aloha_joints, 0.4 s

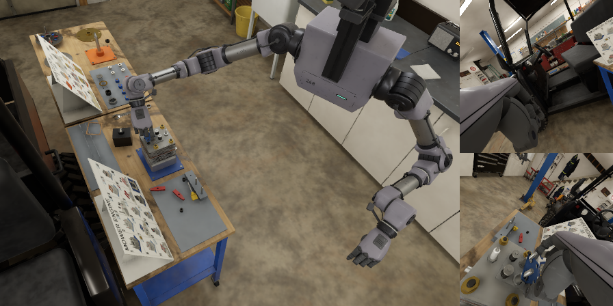R joints 16 53 66 87 -82 -81, 439 -574 194, 2 0 -100, 52 85 1, 31, tips 15 15 124, 23 77 126, 5 44 66, -12 41 59, -27 38 54. L joints -25 41 123 23 -36 23, 435 359 236, 32 -14 -94, -94 9 -34, 0, tips 21 -44 80, 20 -47 125, 5 -44 74, -11 -40 66, -27 -37 60. Torso joints 636. Base. Camera 1035 166 1256, -55 -30 -78, -57 81 9
[-0.428, 0.720, 2.152, 0.405, -0.623, 0.409, 0.00, 0.021, -0.044, 0.080, 0.020, -0.047, 0.125, 0.005, -0.044, 0.074, -0.011, -0.040, 0.066, -0.027, -0.037, 0.060, 0.277, 0.931, 1.145, 1.525, -1.438, -1.406, 0.32, 0.015, 0.015, 0.124, 0.023, 0.077, 0.126, 0.005, 0.044, 0.066, -0.012, 0.041, 0.059, -0.027, 0.038, 0.054, 0.636, 0.000, 0.000, 0.000]

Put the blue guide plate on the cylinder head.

[-0.427, 0.718, 2.152, 0.404, -0.625, 0.408, 0.00, 0.021, -0.045, 0.081, 0.021, -0.047, 0.125, 0.005, -0.044, 0.074, -0.011, -0.040, 0.066, -0.027, -0.037, 0.060, 0.198, 0.977, 1.221, 1.591, -1.348, -1.411, 0.16, 0.015, 0.020, 0.124, 0.023, 0.071, 0.125, 0.005, 0.044, 0.067, -0.011, 0.041, 0.060, -0.027, 0.039, 0.054, 0.636, 0.000, 0.000, 0.000]
